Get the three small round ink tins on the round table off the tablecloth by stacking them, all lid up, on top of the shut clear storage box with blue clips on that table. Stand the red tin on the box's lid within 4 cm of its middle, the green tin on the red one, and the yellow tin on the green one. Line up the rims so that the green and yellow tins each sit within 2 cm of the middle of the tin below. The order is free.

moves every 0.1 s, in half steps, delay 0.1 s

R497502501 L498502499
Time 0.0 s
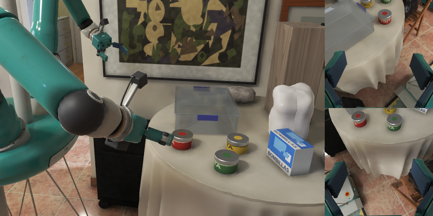C522 R494578406543551574584507446096e412517394 L452575576567546442431510428096e391495569

L504504493498504499500
R498500499 L515506480496512499500
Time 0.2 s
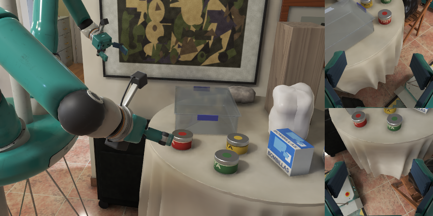C522 R493578406543551574584507446096e412517394 L453575575566546441430510429096e391495569

L528510467495522502500
L538512458496528507500
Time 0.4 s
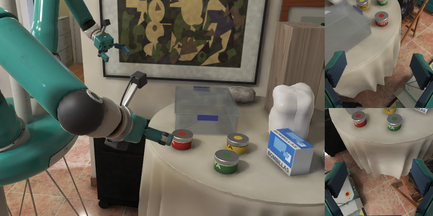C522 R493578406543551574584507446096e412517394 L456576572561545435425508435096e392496572

L541514455500530513500
L539514454505530516500
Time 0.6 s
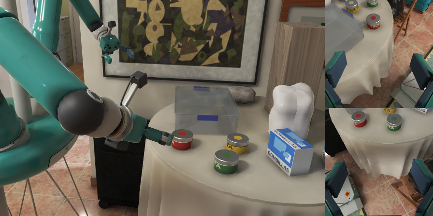C522 R494578406543551574584507446096e412517394 L461578567551548428417504444096e395498576

L540516452511528518500
L543518449514524520500
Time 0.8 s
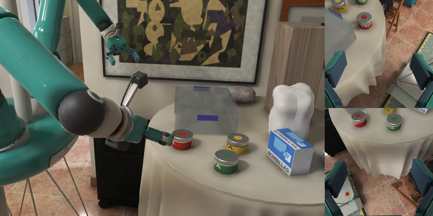C522 R494578406543551574584507446096e412517394 L465579562539554425412499453096e399499577

L548520447518520521500
L554524442521518520500
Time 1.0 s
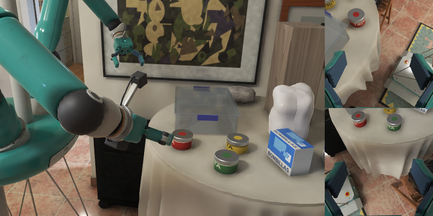C522 R493578406543551574584507446096e412517394 L470581556528561426408495461096e403500578

L559528438525514519500
L563530435528510518500
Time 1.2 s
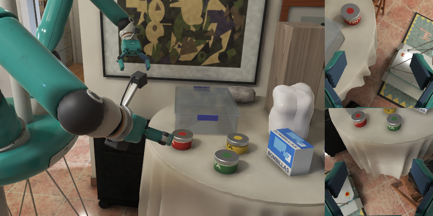C522 R494578406543551574584507446096e412517394 L477584549519569430407491466096e410502578

L565532434529504514500
L568534432528498510500
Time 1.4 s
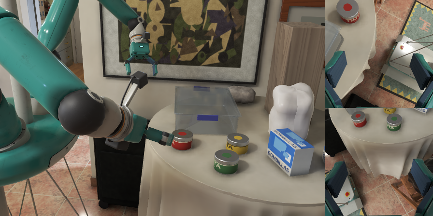C522 R494578406543551574584507446096e412517394 L484587542512577438406489467096e417503576

L568536432528492505500
L568540432527488503500
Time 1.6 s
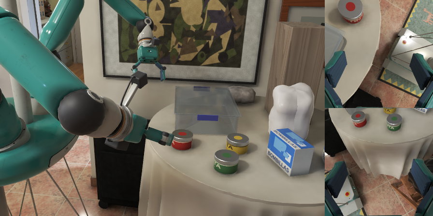C522 R494578406543551574584507446096e412517394 L492591535511584447407490464096e425505572

L567544434523484500500
L566548436520480496500
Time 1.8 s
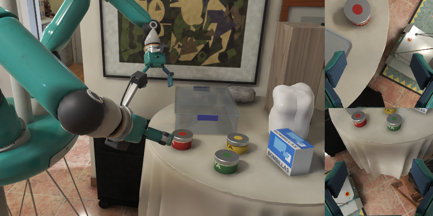C522 R494578406543551574584507446096e412517394 L500596527513588455409492458096e432507567

L564552437516478495500
L561558439513476494500
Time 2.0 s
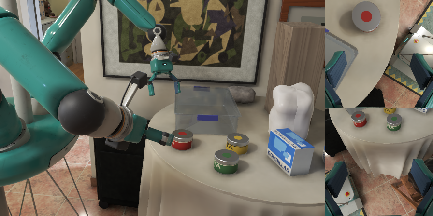C522 R494578406543551574584507446096e412517394 L505600522516590461412496453096e435509564

L557564444508476494500
L551572450506476494500
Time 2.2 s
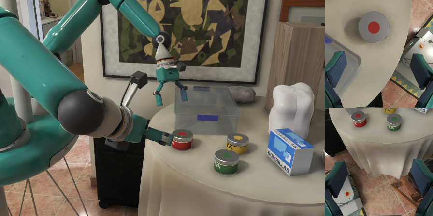C522 R494578406543551574584507446096e412517394 L513608514522592467417499444096e446515556

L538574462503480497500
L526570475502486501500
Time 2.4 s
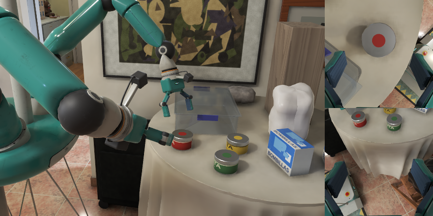C522 R494578406543551574584507446096e412517394 L518616509525592470422501438096e451520552

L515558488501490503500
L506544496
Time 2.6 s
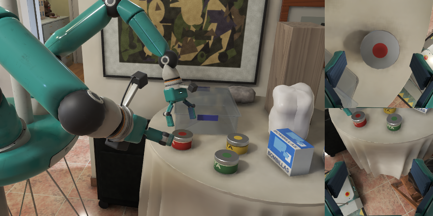C522 R494578406543551574584507446096e412517394 L520621508525593472423501436096e454522550

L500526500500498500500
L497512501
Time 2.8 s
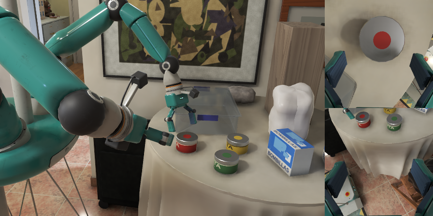C522 R494578406543551574584507446096e412517394 L520626508524593472424500434096e457526549

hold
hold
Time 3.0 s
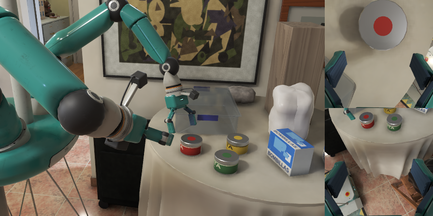C522 R493578406543551574584507446096e412517394 L520626508525593472425500434096e457526549

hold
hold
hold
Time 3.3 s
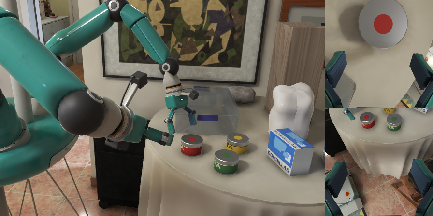C522 R494578406543551574584507446096e412517394 L520626508525593472425500434096e457526549

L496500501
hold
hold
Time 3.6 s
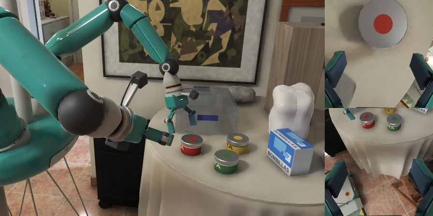C522 R494578406543551574584507446096e412517394 L520626508525593472425500434096e457526549

L501502498
L508500488
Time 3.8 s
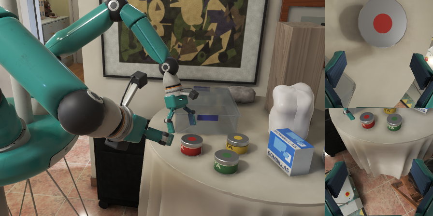C522 R493578406543551574584507446096e412517394 L520626508525593472425500434096e457526549

L517498474498502499500
L524500462495504496500
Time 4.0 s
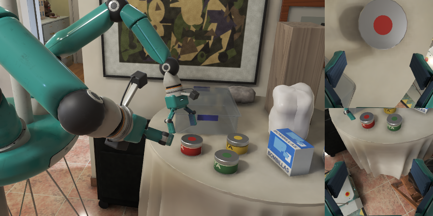C522 R494578406543551574584507446096e412517394 L522626506525593472424500434096e458527547

L530506455494506494500
L528518461494506494500
